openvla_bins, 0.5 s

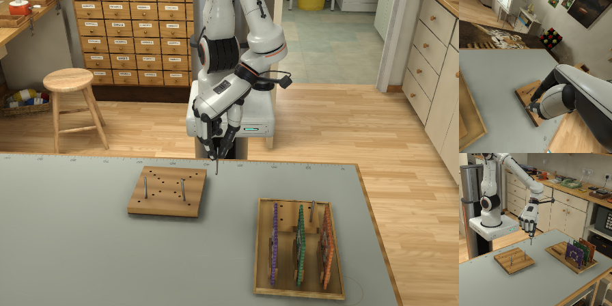R -30 -2 1125, -5 87 48, -89 18 -42, 0, tips 21 55 176, 23 77 178, 9 64 89, -15 60 80, -31 59 72. Base. Camera 772, 1 -83 -56

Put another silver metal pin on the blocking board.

85 119 160 124 127 130 0 128 128 128 128 128 128 128 128 128 128 128 128 128 128 128 128 128 128
